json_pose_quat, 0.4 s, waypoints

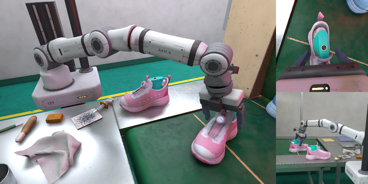R 641 575 79, 9 27 -96, 88 43 21, 90. Camera 948 205 450, -82 23 -52, 30 95 -5
{"arm": {"position": [0.641, 0.575, 0.079], "rotation": [0.032, -0.512, -0.846, -0.143], "gripper": 0.090}}

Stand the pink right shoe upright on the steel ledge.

{"arm": {"position": [0.641, 0.575, 0.080], "gripper": 0.050}}
